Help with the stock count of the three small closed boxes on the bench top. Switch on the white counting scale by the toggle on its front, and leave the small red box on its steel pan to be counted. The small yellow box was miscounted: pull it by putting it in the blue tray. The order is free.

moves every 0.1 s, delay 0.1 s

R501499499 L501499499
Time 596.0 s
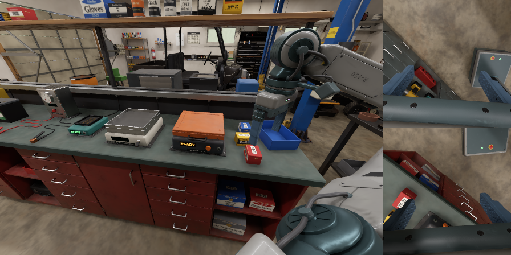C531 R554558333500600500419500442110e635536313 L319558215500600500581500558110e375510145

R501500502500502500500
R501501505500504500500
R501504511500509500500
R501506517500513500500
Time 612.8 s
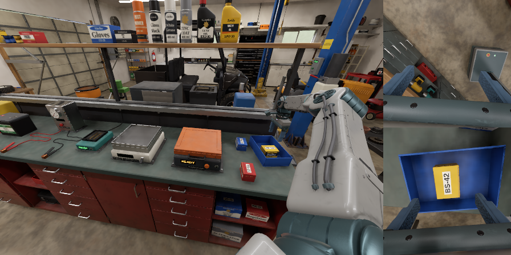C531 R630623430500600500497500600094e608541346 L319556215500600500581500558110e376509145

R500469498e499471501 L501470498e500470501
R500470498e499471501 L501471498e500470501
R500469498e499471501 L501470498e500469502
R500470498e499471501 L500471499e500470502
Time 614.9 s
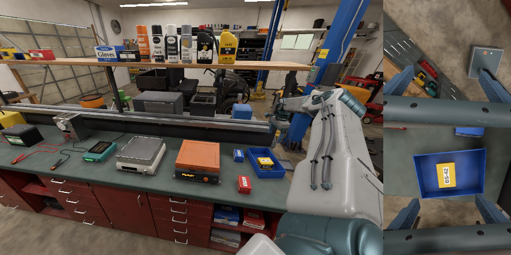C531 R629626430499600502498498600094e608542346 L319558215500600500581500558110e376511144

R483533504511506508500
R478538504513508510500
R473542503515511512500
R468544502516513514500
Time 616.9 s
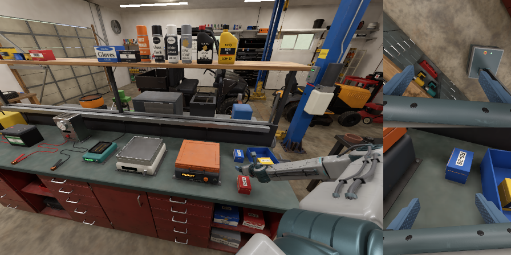C531 R584667411496558582598487514094e633573320 L319558215500600500581500558110e375511145

R495497468501519508500
R496497472501516506500
R498496477500512505500
R499497483500508503500
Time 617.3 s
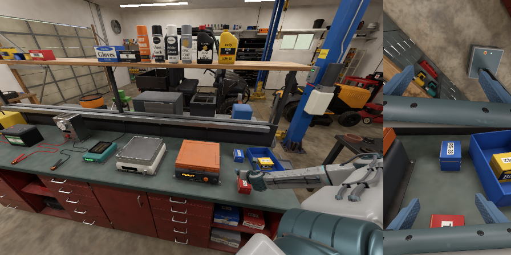C531 R582666400509557582600497492094e635578316 L319558215500600500581500558110e376510145

R500497490500505502500
R500499495
hold
hold
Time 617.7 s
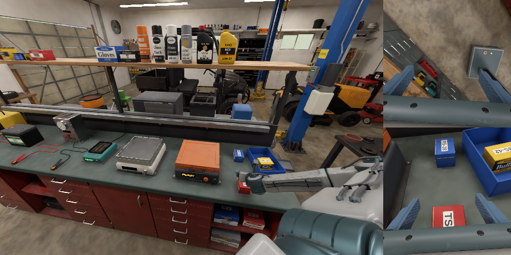C531 R581666396513557581599500484094e635579315 L319558215500600500581500558110e375511145

hold
R501498499
hold
R501500498
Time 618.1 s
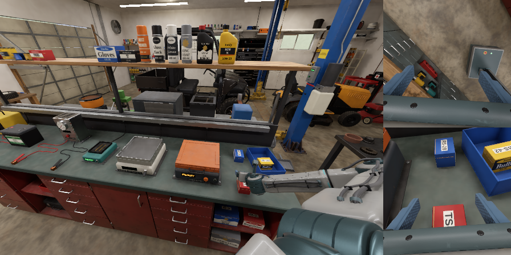C531 R581666396513557581599500484094e636580314 L319558215500600500581500558110e375510145

R500504496
R500508494
R500513492
R500518490
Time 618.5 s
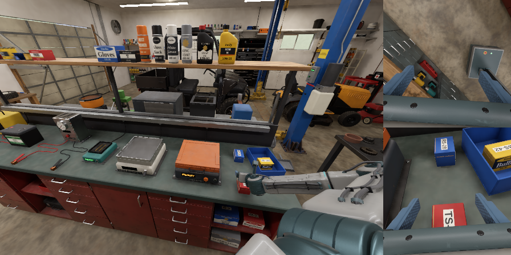C531 R581667395513557581599500484094e636583312 L319558215500600500581500558110e376511145

R500523490
R500525491
R500526493
R500524495
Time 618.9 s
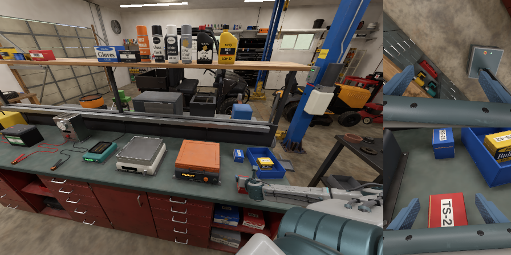C531 R581674393513557581599500484094e636597301 L319558215500600500581500558110e375511145

R500522496
R500518497
R500514498
R500509498
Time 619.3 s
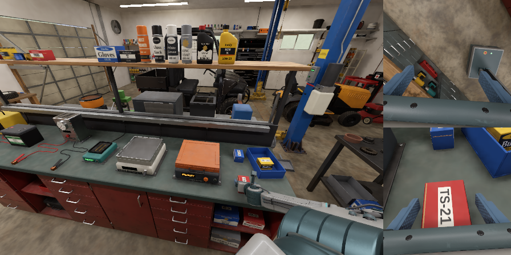C531 R581681392513557581599500484094e633608293 L319558215500600500581500558110e375510145

hold
hold
hold
R501500500500500500493
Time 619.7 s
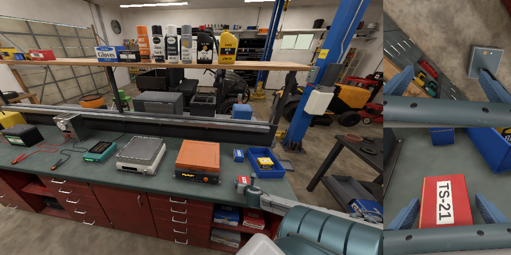C531 R581684391513557581599500484094e632612291 L319558215500600500581500558110e375510145

hold
hold
R500499499500500500493
hold
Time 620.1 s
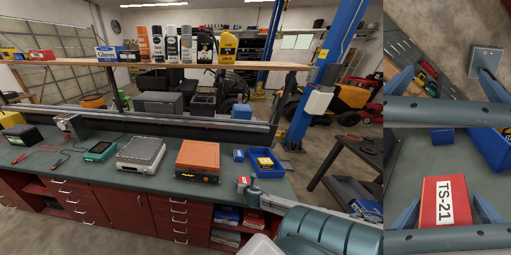C531 R581684391513557581599500484087e632612291 L319558215500600500581500558110e375510145

R500499499500500500493
hold
R501499499500500500493
hold
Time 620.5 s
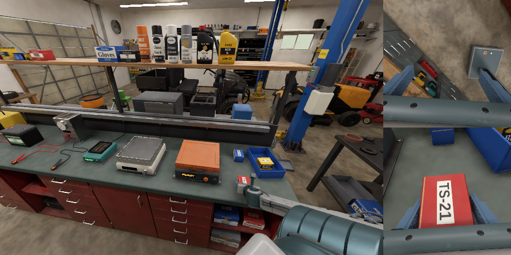C531 R580684391513557581599500484075e632612291 L319558215500600500581500558110e375510145

R501499499500500500493
hold
R501499499500500500493
hold
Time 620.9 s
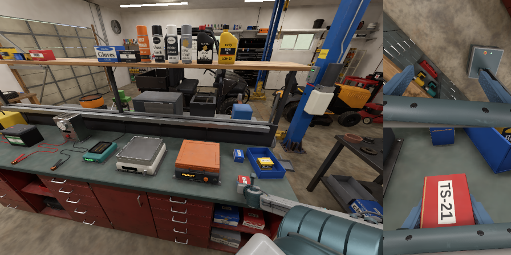C531 R581684391513557581599500484064e632612291 L319558215500600500581500558110e375510145

hold
hold
hold
hold
hold
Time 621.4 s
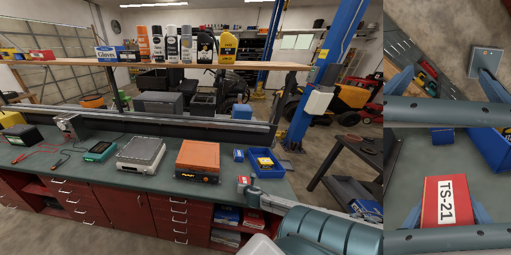C531 R581684391513557581599500484064e632612291 L319558215500600500581500558110e375510145

R502499500
hold
hold
hold
R500493498
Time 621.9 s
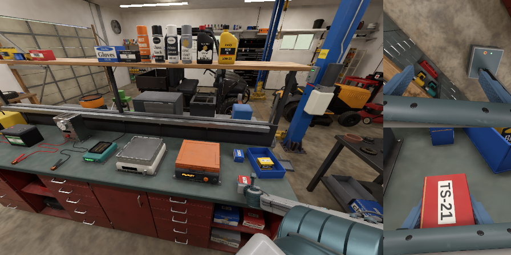C531 R581684391513557581599500484064e632612291 L319558215500600500581500558110e375510145

R499485496
R496473493
R493464490
R488457484
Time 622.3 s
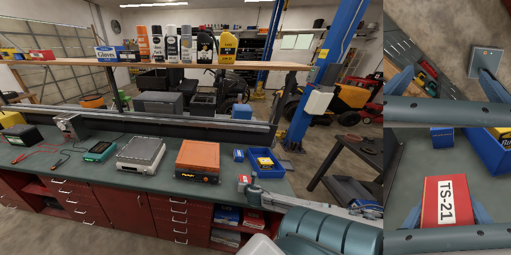C531 R580679390513557581599500484064e634607293 L319558215500600500581500558110e375510145

R482455479
R475457475
R468460472
R462464472
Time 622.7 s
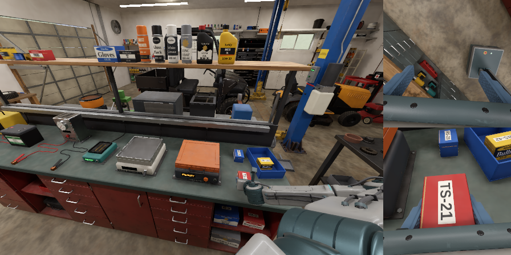C531 R574666384513557581599500484064e637590305 L319558215500600500581500558110e375510145

R458467474
R454470479501499500500
R451471485
R448474491501498501500
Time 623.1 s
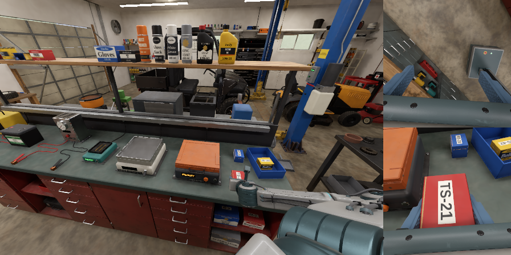C531 R561656376514558581599499484064e636598301 L319558215500600500581500558110e375511145

R446475496500497501500
R445477501
R444478504500497500500
R444479506500497500500
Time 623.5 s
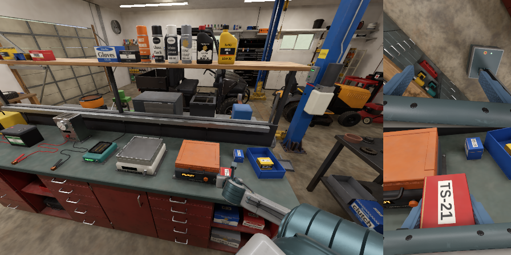C531 R544649375511558581599500486064e619629289 L319558216500600500581500558110e375510145

R444479507501497500500
R445480509501496500500
R445481510
R446482513500496500500
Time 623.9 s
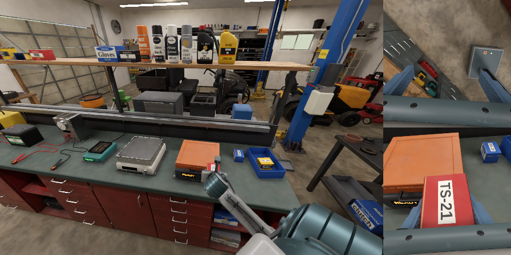C531 R526643378509557581599499489064e588652284 L319558215500600500581500558110e376510145

R446483515500496501500
R446485518500496501500
R446486519500496501500
R446487520500496500500
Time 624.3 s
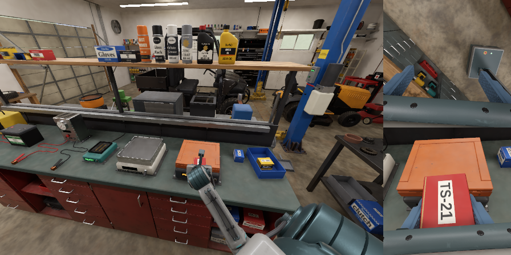C531 R511638382506558582600500493064e558660285 L319558215500600500581500558110e376511145

R446488521501495500500
R447490523501495500500
R448491524501494500500
R449493526500494501500
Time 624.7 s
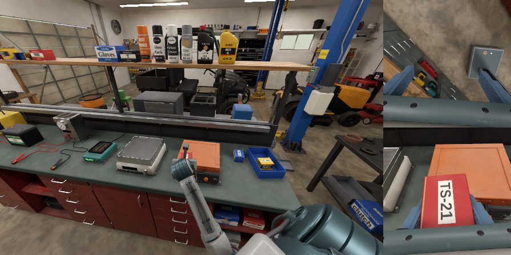C531 R491635390502557582600499498064e535659287 L319558215500600500581500558110e376511145

R450494527500494501500
R451495528500494501500
R452496529500494500500
R452497531500494500500
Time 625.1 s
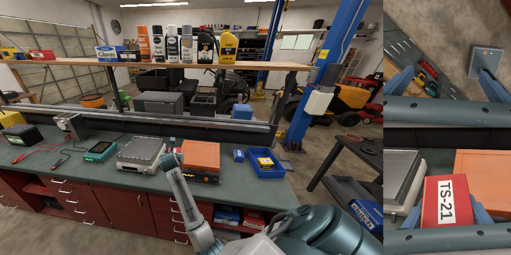C531 R475633399497558582600500504064e520655292 L319558215500600500581500558110e376511145

R452498532500494500500
R452499533500493501500
R453501533500493501500
R454502534500493501500
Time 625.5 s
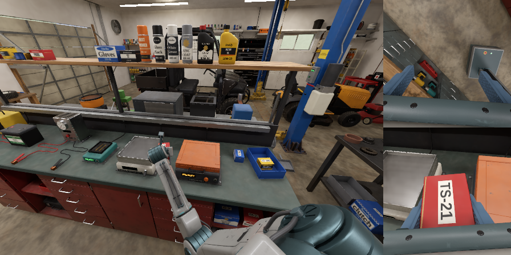C531 R459633409491558581599499511064e510648300 L319558215500600500581500558110e376511144

R455503534500493501500
R456504535501494501500
R457505535501494501500
R457508535500494501500
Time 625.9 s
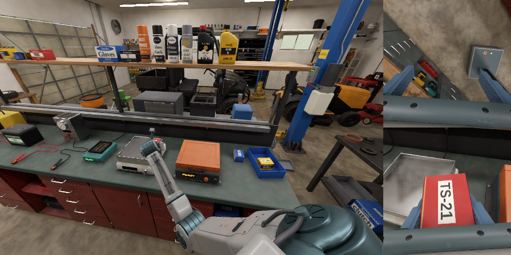C531 R443635420485557581598500518064e503641309 L319558215500600500581500558110e376511144

R457510534500493501500
R458514534500494500500
R460518533500494500500
R463523532500495500500
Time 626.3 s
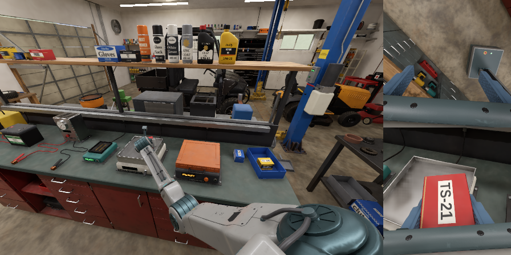C531 R429639431480557579597499525064e496631318 L320558215500600500581500558110e377511144

R468526529500495501500
R476528523
R484528517
R492525510
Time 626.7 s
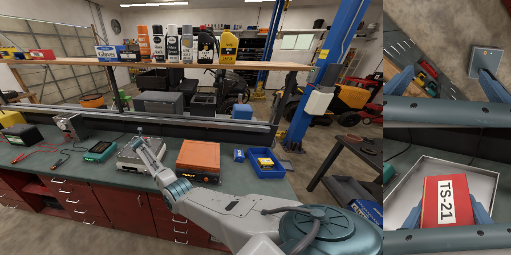C531 R418647440476557578596499530064e491618327 L320558215500600500581500558110e377511144

R497520506500499501500
hold
hold
hold
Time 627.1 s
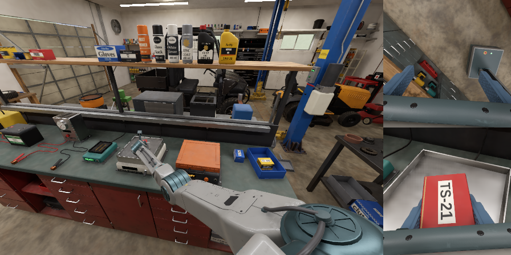C531 R415654442475557578595500530064e489611331 L320558215500600500581500558110e377511144

R503499499
hold
hold
hold
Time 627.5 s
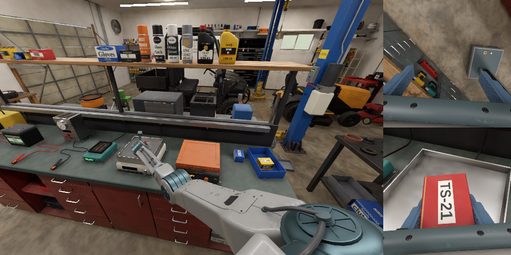C531 R415654443475557578595500531064e489611331 L320558215500600500581500558110e377511144

hold
R503497499
R504496499
hold
hold
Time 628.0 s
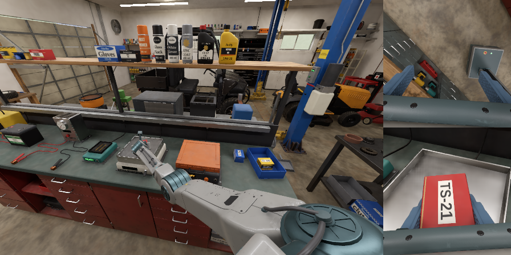C531 R416654443475557578595500531064e489611331 L320558215500600500581500558110e377511144

R502497498500500500500
R502498498
hold
hold
R502499499
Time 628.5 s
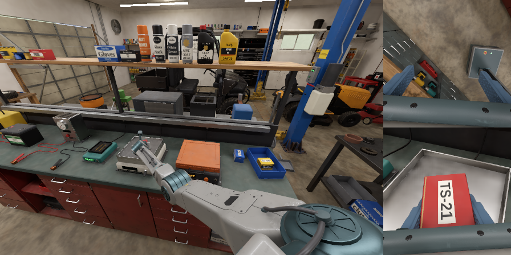C531 R416654443475557578595500531064e489611331 L320558215500600500581500558110e377511144

R502501499
R502502499
R503503499
R503504499
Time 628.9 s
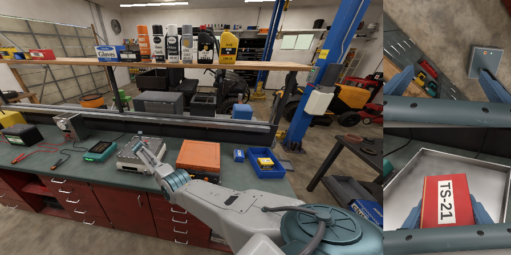C531 R416655443475557578595500530064e489611332 L320558215500600500581500558110e377511144

R503503499
R502502499
R502501498
R502502498
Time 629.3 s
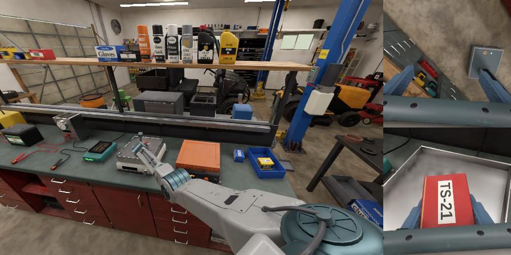C531 R416657443475557578595500531064e489610332 L320558215500600500581500558110e377511144

hold
R502501499
R502501499
R503502499
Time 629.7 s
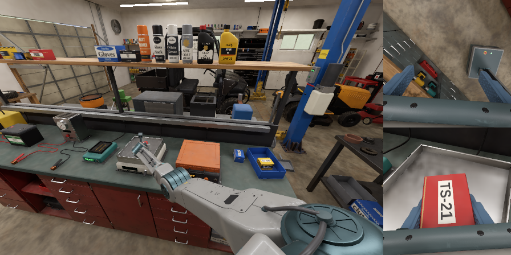C531 R416658443475557578595500531064e488609332 L320558215500600500581500558110e376511144

R502498499
hold
hold
hold
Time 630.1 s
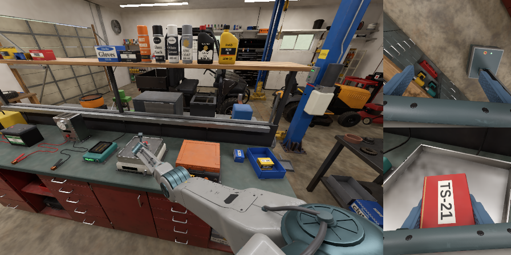C531 R416658443475557578595500531064e488609333 L320558215500600500581500558110e376511144

hold
hold
R503498499500500500526
hold
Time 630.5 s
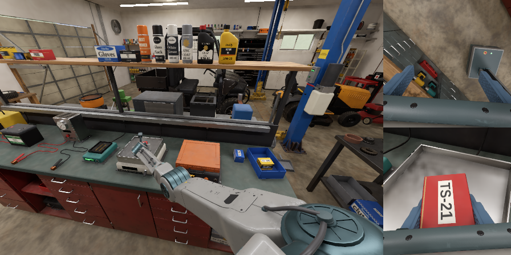C531 R415658443475557578595500531064e488609333 L320558215500600500581500558110e376511144

hold
hold
hold
hold
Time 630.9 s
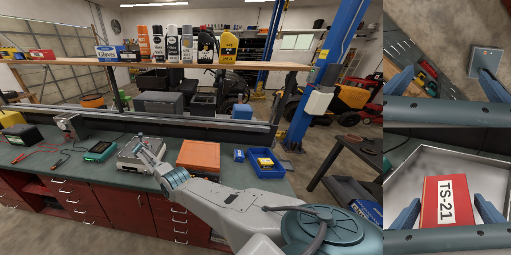C531 R416658443475557578595500531090e488609333 L320558215500600500581500558110e377511144

hold
hold
R503493495499500500500
R504488490498501500500
R506481483497501499500
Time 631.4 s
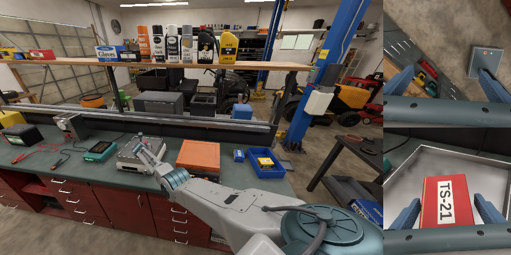C531 R416657443475558578595500530090e488609332 L320558215500600500581500558110e377511144

R508475478495502499500
R511471472493503498500
R512469467491505498500
R513471463490507497500
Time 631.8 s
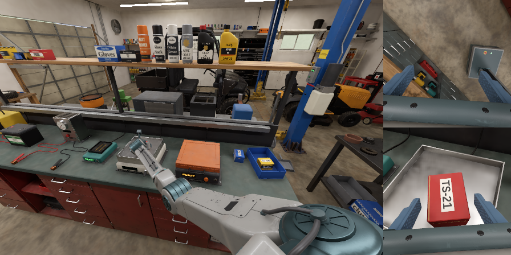C531 R418649436478563575596500528090e490618327 L320558215500600500581500558110e377511144

R512475459488509497500
R512482457487510497500
R511488457486512498500
R510496456486513498500
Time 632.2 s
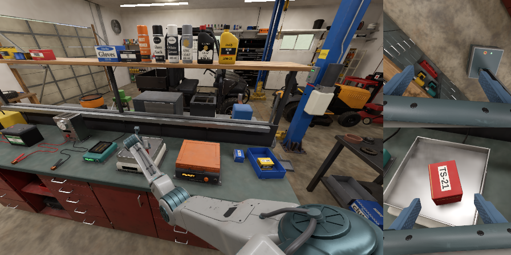C531 R421642423487572568598500519090e488622320 L320558215500600500581500558110e377511144

R510504458485514498494
R509512460485515498500
R509520463486515499493
R507530468487514500493
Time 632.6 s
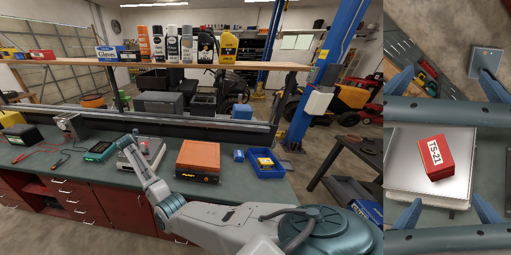C531 R424644410497582557600500504083e485624315 L320558215500600500581500558110e377511144

R506537475488513500500
R505542483490511500493
R504542490492509500500
R504539495495507501493
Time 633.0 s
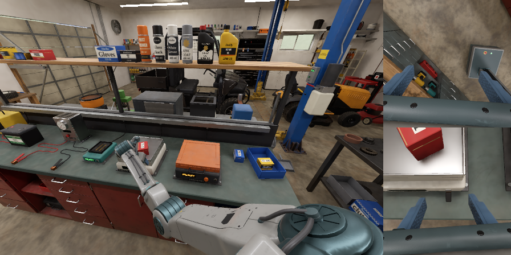C531 R425656402505589546600500490071e485625313 L320558215500600500581500558110e377511144

R503534499497505501500
R502526500498503501493
R502519501499502500500
R501511500499501500493
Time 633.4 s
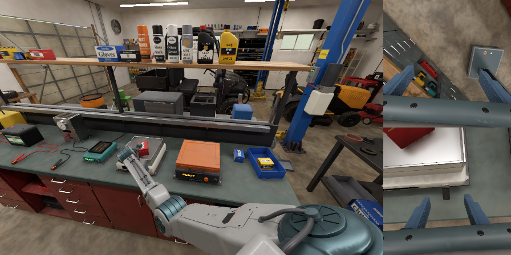C531 R426667402507590542599500485057e486625314 L320558215500600500581500558110e377511144

hold
R501501499500500501495
hold
R502499500
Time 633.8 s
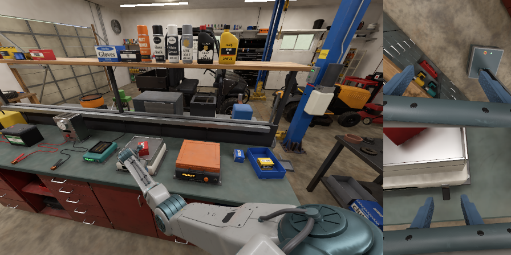C531 R425669402507591542599500484045e486625314 L320558215500600500581500558110e377511144

R502498500500500500500
R502499500
R502502500
R501506500500500500497
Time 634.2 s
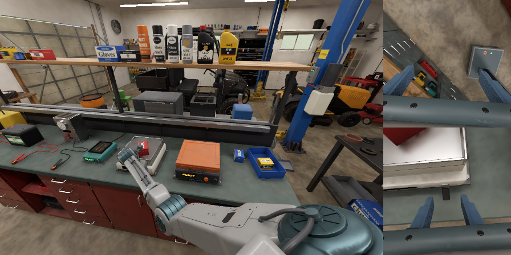C531 R425669402507591542599500484045e486625314 L320558215500600500581500558110e377511144

R501511501
R501516501500500500494
R502520501
R502522501500500500492
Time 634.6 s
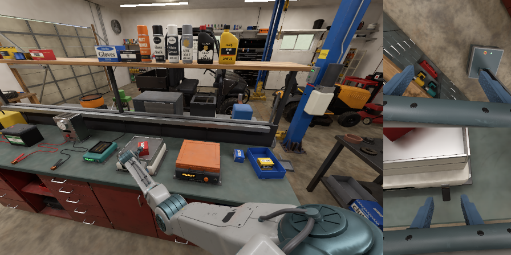C531 R425672402507591542599500484045e486625315 L320558215500600500581500558110e377511144

R502521501
R501518501
R501514501
R502510501
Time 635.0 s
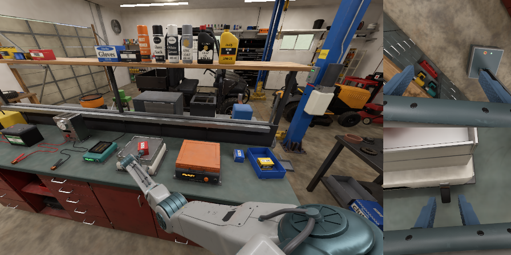C531 R425680403507591542599500484037e486624316 L320558215500600500581500558110e377511144

R502506500
hold
hold
hold
